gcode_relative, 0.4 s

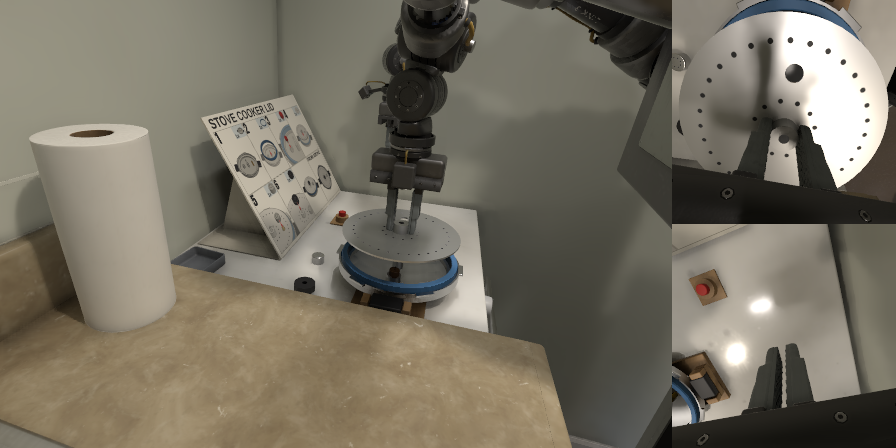R 579 -258 160, 0 0 -100, 0 -100 0, 6. L 468 66 124, 0 0 -100, -100 -4 0, 25. Base. Camera 360 645 391, 33 -84 -43, -92 -38 4

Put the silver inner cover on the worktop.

T1 G91 G1 X0.0 Y0.0 Z0.0 A0.0 B0.0 C0.0 S8.0
T2 G91 G1 X-2.9 Y70.6 Z2.2 A0.0 B0.0 C0.0 S0.0
